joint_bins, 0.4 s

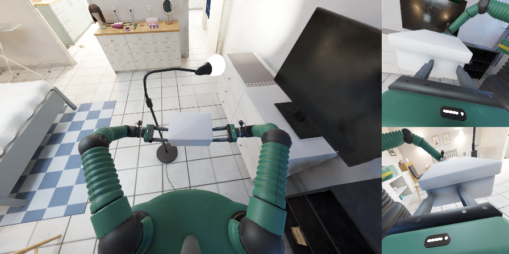R joints 24 73 3 70 63 93 34, 542 -139 890, 0 98 -18, 100 0 0, 69. L joints 34 75 19 70 50 86 39, 541 144 890, 0 -98 -18, -100 0 0, 68. Torso joints 613. Base. Head 0 54. Camera 107 1 1590, 58 0 -82, 0 -100 0

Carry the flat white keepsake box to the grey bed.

128 128 128 128 128 128 128 159 128 128 128 128 128 128 128 158 128 127 130 132 128 128
